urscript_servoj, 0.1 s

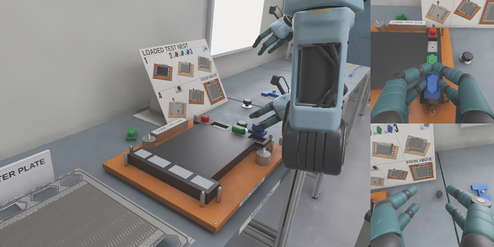R joints 23 53 -26 126 37 -79 129, 520 -240 272, 64 7 -76, 10 -99 0, 50, tips 19 -33 131, 19 33 131, -19 33 131, -19 -33 131. L joints -15 11 -66 116 -58 -89 166, 299 29 113, 73 21 -65, 27 -96 0, 0, tips 19 7 129, 19 -7 128, -19 -17 131, -19 17 131. Torso joints 861. Base. Camera -183 688 449, 71 -57 -41, -61 -79 4
servoj([0.3963, 0.9222, -0.4521, 2.2039, 0.6419, -1.3830, 2.2472]) # right
rq_move(141) # right
set_thumb([0.019, -0.033, 0.131]) # right
set_index([0.019, 0.033, 0.131]) # right
set_middle([-0.019, 0.033, 0.131]) # right
set_ring([-0.019, -0.033, 0.131]) # right
servoj([-0.2614, 0.1859, -1.1521, 2.0222, -1.0121, -1.5540, 2.9009]) # left
rq_move(255) # left
set_thumb([0.019, 0.007, 0.129]) # left
set_index([0.019, -0.007, 0.128]) # left
set_middle([-0.019, -0.017, 0.131]) # left
set_ring([-0.019, 0.017, 0.131]) # left
set_torso([0.861])
set_base([0.000, 0.000, 0.0000])

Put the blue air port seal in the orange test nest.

servoj([0.3968, 0.9215, -0.4525, 2.2049, 0.6411, -1.3837, 2.2480]) # right
servoj([-0.2649, 0.1893, -1.1506, 2.0102, -1.0085, -1.5422, 2.9132]) # left
set_thumb([0.019, 0.007, 0.128]) # left
set_index([0.019, -0.004, 0.126]) # left
set_middle([-0.019, -0.004, 0.126]) # left
set_ring([-0.019, 0.004, 0.126]) # left
set_base([0.000, 0.000, -0.0003])
